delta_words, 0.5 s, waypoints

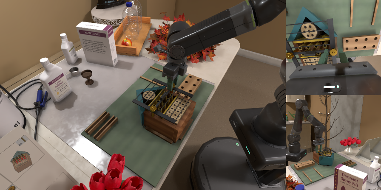R 114 514 542, 0 100 0, 58 0 82, 34. Camera 671, -2 73 69, 100 2 0

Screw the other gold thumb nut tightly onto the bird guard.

R up 1 ccw 67
